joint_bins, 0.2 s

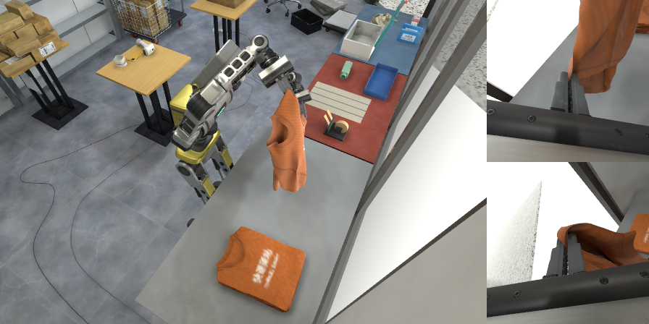R joints 154 9 -101 65 -104 105 102, 465 -131 735, 78 -51 -36, -62 -59 -52, 3. L joints 125 84 -124 119 -55 30 -67, 464 229 328, 57 -70 -44, -81 -37 -45, 3. Torso joints 433. Base. Camera 653 -903 1391, -25 55 -80, 90 43 1

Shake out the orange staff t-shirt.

128 137 133 135 132 128 139 11 134 136 144 129 104 151 147 0 128 128 128 128
